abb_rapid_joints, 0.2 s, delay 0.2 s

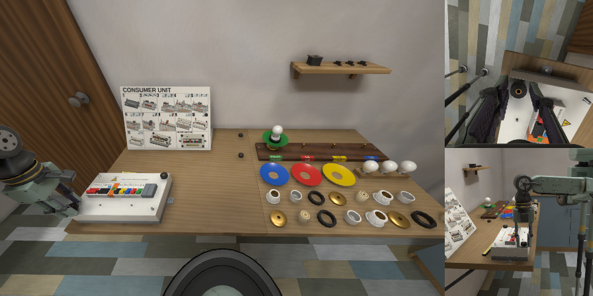R joints -114 105 83 97 74 95 94, 455 459 85, 0 0 -100, 98 20 0, 34. Torso joints 577. Base. Head 0 42. Camera 240 0 514, 74 0 -67, 0 -100 0
MoveAbsJ [-113.7,104.7,83.2,96.8,74.5,94.7,93.9], vmax, fine, tool0;
g_MoveTo 34.0;
Set_torso [577.2];
Set_base [0.0,0.0,0.0];
Set_head [0.1,42.0];

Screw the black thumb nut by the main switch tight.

MoveAbsJ [-114.0,107.7,85.8,97.1,71.9,91.8,44.1], vmax, fine, tool0;
Set_base [0.1,0.0,0.0];
